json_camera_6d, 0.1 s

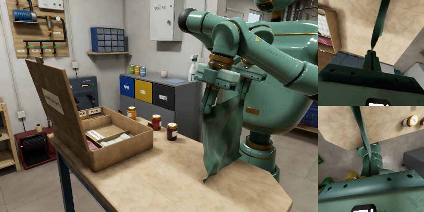R 300 -36 740, -12 91 39, -67 -37 65, 2. L 137 8 592, -24 93 28, 67 36 -65, 2. Base. Camera 438, 1 -95 -30
{"right": {"position": [0.300, -0.036, 0.740], "rotation": [-0.737, 0.187, -0.649, -0.666, -0.366, 0.650], "gripper": 0.002}, "left": {"position": [0.137, 0.008, 0.592], "rotation": [0.702, -0.033, 0.711, 0.672, 0.363, -0.646], "gripper": 0.002}, "base": [0.000, 0.000, 0.000]}

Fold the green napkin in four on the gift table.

{"right": {"position": [0.293, -0.032, 0.749], "rotation": [-0.736, 0.193, -0.649, -0.666, -0.374, 0.645], "gripper": 0.000}, "left": {"position": [0.130, 0.011, 0.601], "rotation": [0.703, -0.031, 0.711, 0.670, 0.364, -0.647], "gripper": 0.000}, "base": [0.000, 0.000, 0.000]}
